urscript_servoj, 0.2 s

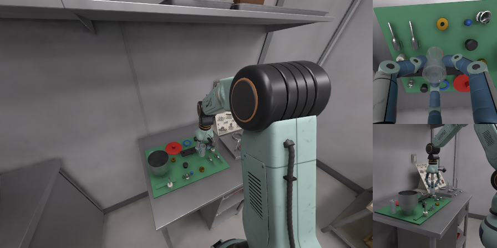R joints 19 15 107 3 51 -71, 419 -146 140, 0 0 -100, 64 77 0, 29, tips 0 -23 146, 19 11 146, -20 11 146. Torso joints 280. Base. Camera 48 167 665, 70 -39 -60, -49 -87 0
servoj([0.3316, 0.2541, 1.8723, 0.0503, 0.8899, -1.2333])
rq_move(202)
set_thumb([0.000, -0.023, 0.146])
set_index([0.019, 0.011, 0.146])
set_middle([-0.020, 0.011, 0.146])
set_torso([0.280])
set_base([0.000, 0.000, 0.0000])

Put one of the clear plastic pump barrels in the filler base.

servoj([0.3407, 0.2510, 1.8654, 0.0514, 0.9004, -1.2384])
rq_move(228)
set_thumb([0.000, -0.014, 0.142])
set_index([0.005, 0.004, 0.140])
set_middle([-0.006, 0.003, 0.140])
